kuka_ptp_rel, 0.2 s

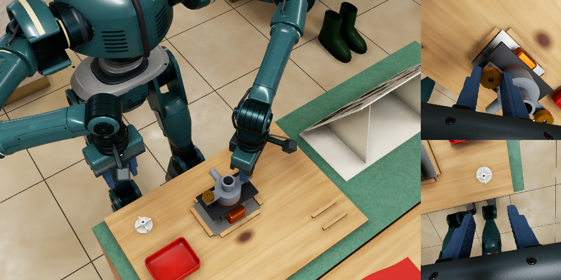R joints 93 52 -77 112 -82 103 -119, 415 -216 231, 0 0 -100, 0 -100 0, 44. L joints 109 13 -120 79 -66 70 86, 514 53 136, 0 0 -100, 48 -88 0, 26. Torso joints 456. Base. Camera 959 -367 1103, -48 34 -81, 57 82 0

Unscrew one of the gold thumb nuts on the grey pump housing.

L: PTP_REL {A1 1.40, A2 -0.87, A3 -2.29, A4 -0.05, A5 2.22, A6 -1.41, A7 23.09}
L: GRIP(16.5)
